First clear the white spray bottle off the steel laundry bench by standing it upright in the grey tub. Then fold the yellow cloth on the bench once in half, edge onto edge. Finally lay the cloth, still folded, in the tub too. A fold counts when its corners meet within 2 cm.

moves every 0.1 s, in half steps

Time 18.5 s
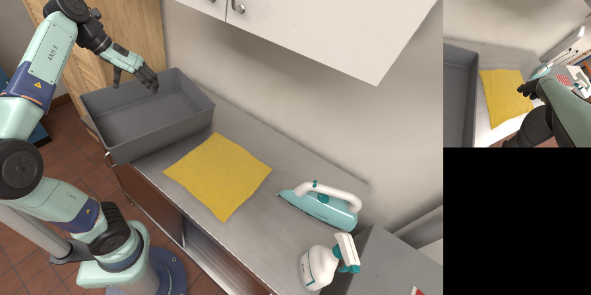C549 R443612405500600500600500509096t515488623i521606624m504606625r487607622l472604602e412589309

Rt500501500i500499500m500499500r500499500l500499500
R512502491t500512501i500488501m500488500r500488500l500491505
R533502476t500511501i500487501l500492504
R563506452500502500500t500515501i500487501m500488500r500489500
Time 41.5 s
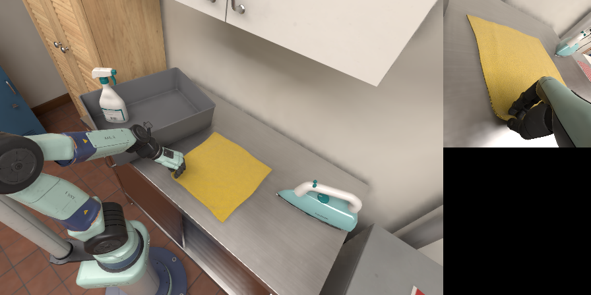C549 R470698388504600501600496509002t514534625i521552626m504552626r487547622l472550609e410589313

Rt501505499i500497499m500499499
Rt502517495i499493497m501497498
Rt503528490i498487495m501495497
Rt504534485i498482492m501492496
hold
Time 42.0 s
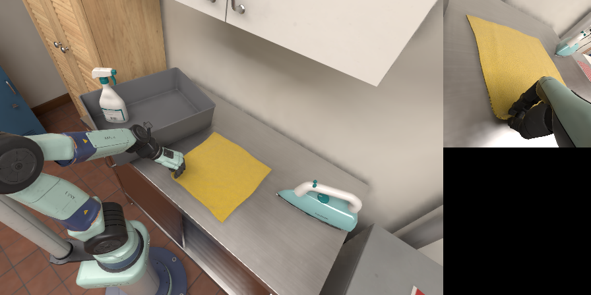C549 R470698388504600501600496509000t515536625i521552626m504551625r487547622l472549609e410589313

hold
hold
R512484499
R524462498500502500500
R541438499500504500500
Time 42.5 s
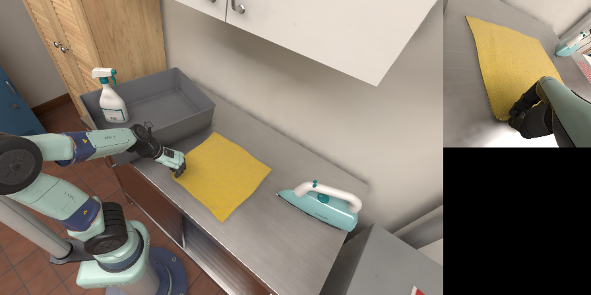C549 R472696388504600501600496509000t514538624i519552626m504551625r487547622l472549609e409589312

R549424501500506500500
R564420501500508500500
R575424503500508500500
R588430506500510500500
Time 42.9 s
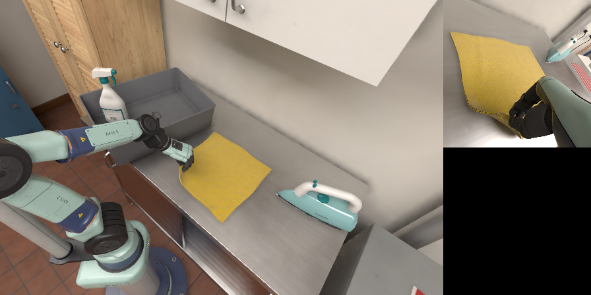C549 R480685388503600501600497505000t514538624i519552626m504551626r487547622l472549609e406590311

R596436508498510500500
R600444507500512500500
R602452505500516500500
R601464501500526500500i500481492
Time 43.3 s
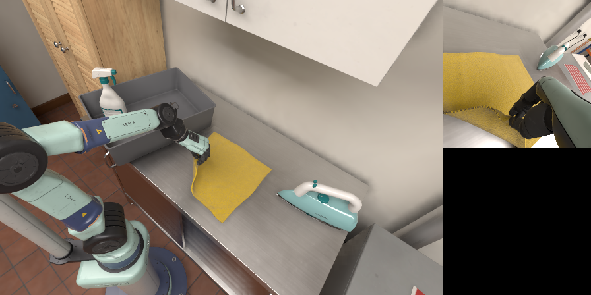C549 R495675389503600500600497499000t513538624i519552626m504551626r487547622l472549609e413588315

R600474499500538498500
R600484497500546498500m501491495
R600492495500548498500
R598496489500548500500
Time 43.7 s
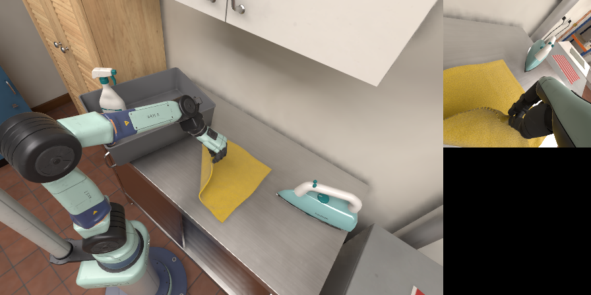C549 R509672389503600499598497481000t514538624i521551626m505552626r487547622l472549609e428587321

R593500484500546500500m500490495
R576502482500540500500
R558502484500532498500
R537502489
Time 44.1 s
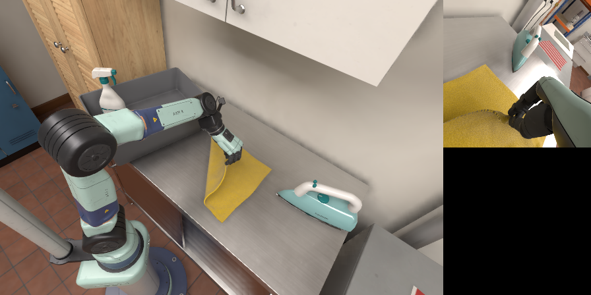C549 R523672387502600499591497458000t513538624i521551626m505552626r487547622l472549609e441588325

hold
Rt505531486
hold
hold
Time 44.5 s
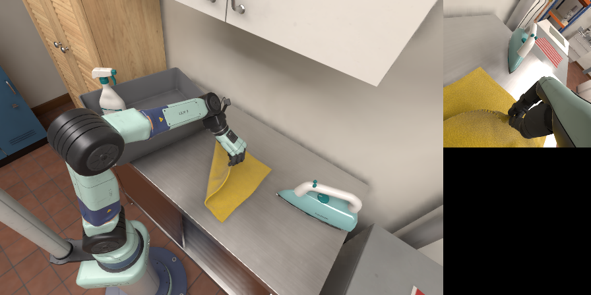C549 R526672386503600498588497453000t513538624i521551626m505552626r487547622l472549609e444589326

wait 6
R508502490500508500500
R515506478500518500500
R526512461500530500500
R529516450500538500500
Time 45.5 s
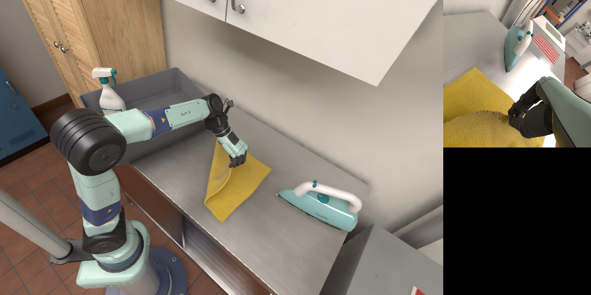C549 R528673383503600498584496447000t513538624i521551626m505552626r487547622l472549609e445589326

R528520442500544500500
R518524438500548500500
R507528435500550500500
R495532433500550500500
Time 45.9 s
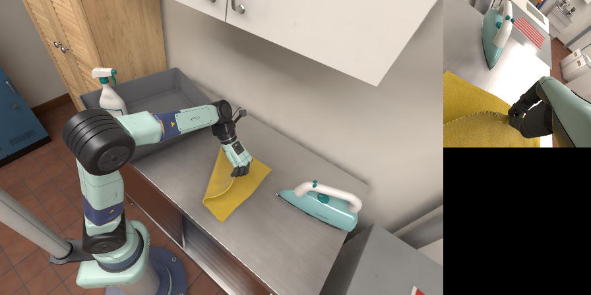C549 R532676374503600498569497428000t513539624i521550626m505552626r487547622l472549609e449590327

R486534431498550500500
R478536433499548502500
R473538437498548500500
R469538439500548500500
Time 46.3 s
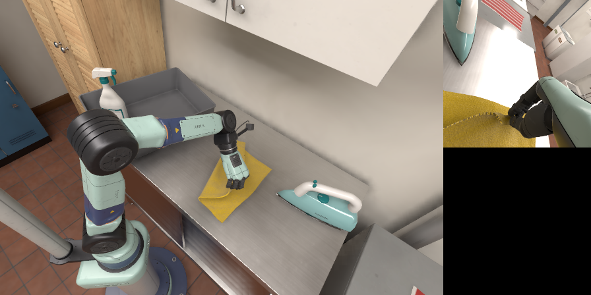C549 R529682364502600497548497412000t512539624i521550626m505553627r487547622l472549609e450590328

R464540445500548500500
R465538449500546500500
R468532458500538502500
R476524467500530502500
